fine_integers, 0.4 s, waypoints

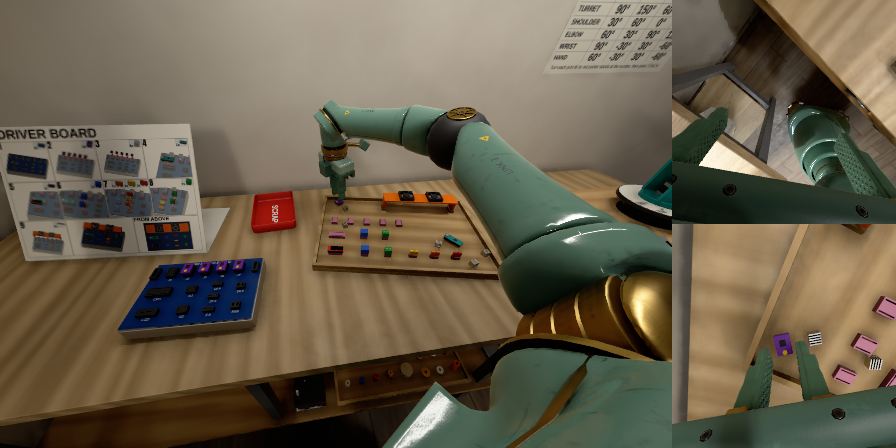R 633 -411 53, -1 -10 -100, -100 7 0, 25. L 452 359 237, 0 0 -100, 0 -100 0, 110. Base. Head -38 40. Camera 181 -52 415, 61 -47 -64, -61 -79 0
63333,-41116,5297,20891,-22478,1049,2500,45160,35936,23653,31412,19,-11,11000,0,0,0,-6573,6965

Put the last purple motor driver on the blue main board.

63447,-41164,4745,21281,-23093,111,2500,45157,35945,23680,31414,19,-2,11000,7,9,0,-6568,6963
